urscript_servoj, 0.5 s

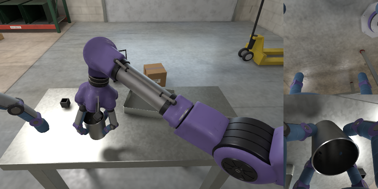R joints 47 7 61 58 -123 44, 761 -292 117, 16 16 -97, 99 -5 15, 64, tips 0 -47 178, 45 0 178, 0 36 178, -38 0 178. L joints 77 -23 36 56 -150 144, 736 -21 330, 0 0 -100, -46 -89 0, 195, tips 0 110 179, 110 0 179, 0 -110 179, -110 0 179. Camera 412 -44 576, 40 -66 -64, -85 -52 0
servoj([0.8137, 0.1305, 1.0660, 1.0159, -2.1509, 0.7617]) # right
rq_move(172) # right
set_thumb([0.000, -0.047, 0.178]) # right
set_index([0.045, 0.000, 0.178]) # right
set_middle([0.000, 0.036, 0.178]) # right
set_ring([-0.038, 0.000, 0.178]) # right
servoj([1.3373, -0.4020, 0.6251, 0.9730, -2.6103, 2.5143]) # left
rq_move(0) # left
set_thumb([0.000, 0.110, 0.179]) # left
set_index([0.110, 0.000, 0.179]) # left
set_middle([0.000, -0.110, 0.179]) # left
set_ring([-0.110, 0.000, 0.179]) # left

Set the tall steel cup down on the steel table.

servoj([0.7681, 0.0784, 0.9842, 0.8554, -1.9275, 0.6846]) # right
rq_move(192) # right
set_thumb([0.000, -0.037, 0.175]) # right
set_index([0.031, 0.000, 0.174]) # right
set_middle([0.002, 0.025, 0.174]) # right
set_ring([-0.024, -0.003, 0.173]) # right
servoj([1.3367, -0.4021, 0.6262, 0.9727, -2.6102, 2.5140]) # left
